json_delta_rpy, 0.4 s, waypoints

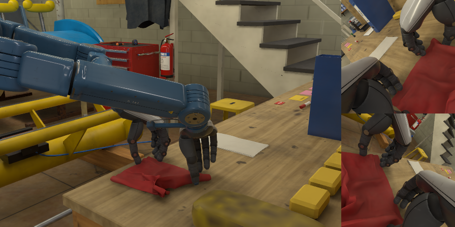R 855 -424 883, 13 1 -99, 14 99 3, 52, tips 21 28 177, 30 101 178, 6 101 178, -18 102 172, -39 105 155. L 725 -290 881, 0 0 -100, -96 -29 0, 51, tips 21 -29 177, 30 -102 178, 6 -101 178, -18 -102 173, -39 -105 155. Camera 682 -1381 1345, 10 96 -28, 99 -11 -1

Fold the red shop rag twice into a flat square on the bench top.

{"right": {"position": {"x": -1.3, "y": 3.1, "z": -4.8}, "rotation": {"roll": 0.7, "pitch": 0.0, "yaw": 0.2}, "grip": 0.23, "thumb": {"thumb_x": 0.8, "thumb_y": 6.3, "thumb_z": 0.0}, "index": {"index_x": 0.0, "index_y": -7.5, "index_z": 0.0}, "middle": {"middle_x": 0.0, "middle_y": -7.5, "middle_z": 0.0}, "ring": {"ring_x": 0.0, "ring_y": -6.4, "ring_z": 0.0}, "little": {"little_x": -0.1, "little_y": -7.7, "little_z": 0.0}}, "left": {"position": {"x": 1.9, "y": -0.9, "z": -6.4}, "rotation": {"roll": 0.3, "pitch": -0.1, "yaw": 0.0}, "grip": 0.27, "thumb": {"thumb_x": 0.7, "thumb_y": -6.3, "thumb_z": 0.0}, "index": {"index_x": -0.1, "index_y": 8.5, "index_z": 0.1}, "middle": {"middle_x": 0.0, "middle_y": 7.7, "middle_z": 0.0}, "ring": {"ring_x": 0.0, "ring_y": 7.8, "ring_z": 0.0}, "little": {"little_x": -0.1, "little_y": 7.5, "little_z": 0.0}}}
